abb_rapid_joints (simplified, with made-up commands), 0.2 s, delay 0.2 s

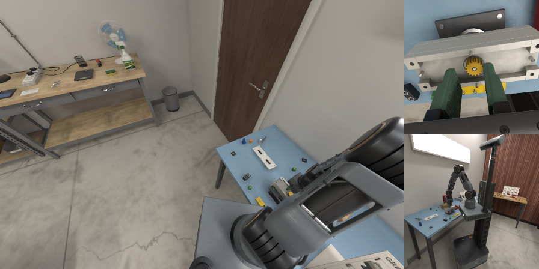R joints 45 24 135 0 21 9, 281 -226 940, 0 -1 -100, -81 -59 0, 30. Torso joints 595. Base. Camera 14 179 1617, 63 10 -77, 16 -99 0
MoveAbsJ [45.5,24.2,134.8,-0.4,20.6,9.0], v10, fine, tool0;
g_MoveTo 29.6;
Set_torso [594.5];
Set_base [0.0,0.0,0.0];

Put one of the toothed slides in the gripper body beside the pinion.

MoveAbsJ [33.9,30.3,122.3,0.3,27.4,-7.9], v300, fine, tool0;
g_MoveTo 35.4;
Set_base [0.1,0.0,0.0];
